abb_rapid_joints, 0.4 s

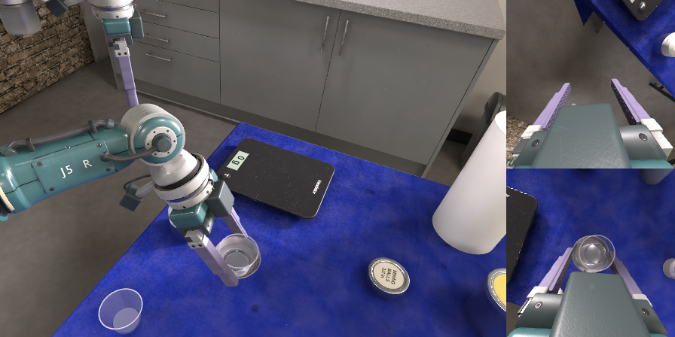R joints -4 44 -5 102 26 -73 44, 337 -380 62, 37 -21 -91, -49 -87 0, 67. L joints 49 2 -68 106 52 -115 87, 241 -22 161, 0 0 -100, 0 -100 0, 80. Torso joints 699. Camera 240 -651 499, 29 68 -67, 94 -35 5
T_ROB_R: MoveAbsJ [-4.1,43.8,-5.3,102.4,25.8,-72.9,44.3], vmax, fine, tool0;
T_ROB_R: g_MoveTo 67.4;
T_ROB_L: MoveAbsJ [49.3,2.0,-68.3,105.6,51.9,-115.1,86.7], vmax, fine, tool0;
T_ROB_L: g_MoveTo 80.0;
Set_torso [699.2];

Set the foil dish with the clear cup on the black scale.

T_ROB_R: MoveAbsJ [2.5,40.5,-10.2,99.8,23.5,-74.7,43.3], vmax, fine, tool0;
T_ROB_R: g_MoveTo 65.1;
